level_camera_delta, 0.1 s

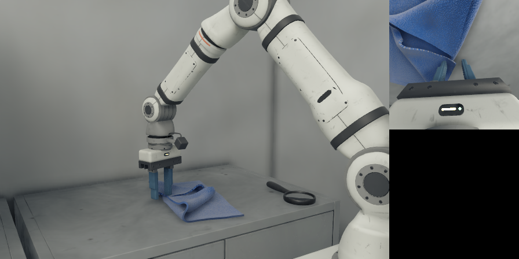R -91 312 1008, 0 100 0, -68 0 -73, 37. Camera 337, 0 14 99, 100 1 0

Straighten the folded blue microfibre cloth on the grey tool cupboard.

R504500504500500500498
